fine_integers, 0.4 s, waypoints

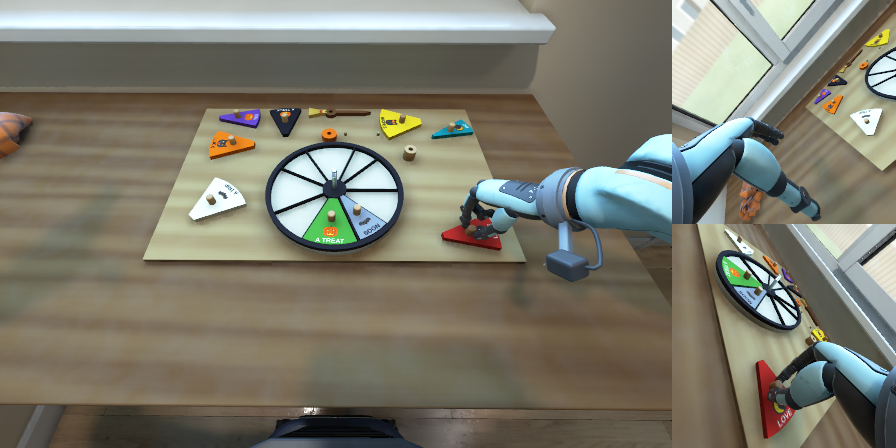R 483 -202 809, 0 0 -100, 85 53 0, 2, tips 13 29 105, 13 51 106, 6 36 62. L 453 364 1041, 0 0 -100, -100 0 0, 81, tips 13 10 103, 18 -89 104, 3 -90 105. Base. Head 0 35. Camera 269 1 1152, 54 0 -84, 0 -100 0
48302,-20153,80900,15225,27472,71,192,1260,2902,10513,1324,5070,10603,558,3639,6224,45337,36400,104108,22208,-22187,-5,8060,1272,1037,10330,1780,-8907,10425,345,-8956,10524,0,0,0,14,6193

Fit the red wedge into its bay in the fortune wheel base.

48308,-20110,81206,15229,27475,69,0,1354,3715,10280,1411,4231,10356,560,3650,5831,45335,36374,104115,22200,-22180,7,8060,1271,1037,10330,1780,-8907,10425,345,-8956,10524,2,1,2,18,6199
